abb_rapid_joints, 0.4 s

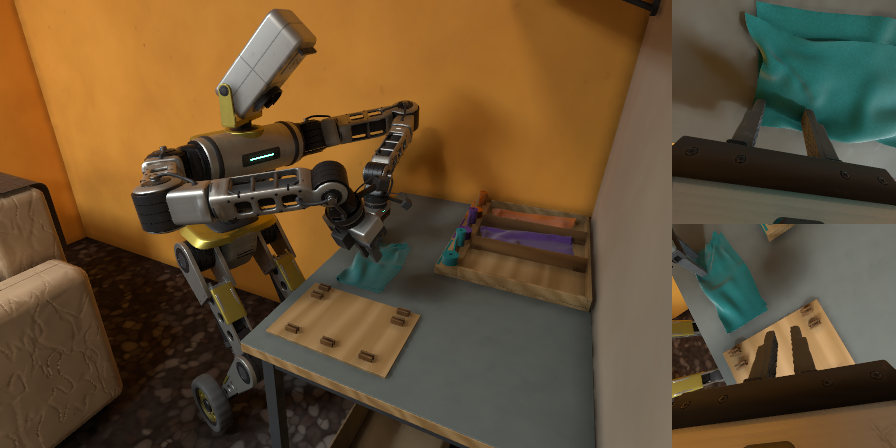R joints 96 28 -87 77 115 -73 -42, 524 -35 906, 1 53 -85, 100 -2 0, 18. L joints 110 57 -124 132 86 -70 89, 323 214 755, 1 0 -100, 30 -95 0, 46. Torso joints 260. Base. Camera 992 -586 1321, -65 63 -44, 70 72 -1
T_ROB_R: MoveAbsJ [96.5,28.5,-86.9,76.8,115.3,-73.1,-42.1], vmax, fine, tool0;
T_ROB_R: g_MoveTo 17.9;
T_ROB_L: MoveAbsJ [109.7,57.4,-123.9,131.5,86.2,-70.4,88.9], vmax, fine, tool0;
T_ROB_L: g_MoveTo 46.0;
Set_torso [259.5];
Set_base [0.0,0.0,0.0];

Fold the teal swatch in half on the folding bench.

T_ROB_L: MoveAbsJ [111.2,58.2,-122.7,131.5,88.7,-71.9,87.7], vmax, fine, tool0;
